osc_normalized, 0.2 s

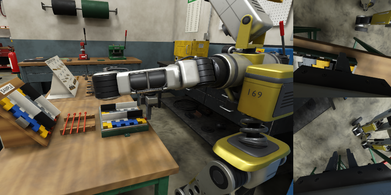R 291 -215 153, 0 0 -100, -91 41 0, 28. L 298 280 43, 0 1 -100, -99 14 0, 0. Base. Camera -355 612 412, 85 -41 -34, -43 -90 2

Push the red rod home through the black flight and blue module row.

[0.000, 0.000, 0.000, 0.000, 0.000, 0.000, 0.50, -0.006, 0.007, 0.000, 0.000, 0.000, 0.000, 0.99, 0.000, 0.000, 0.000]
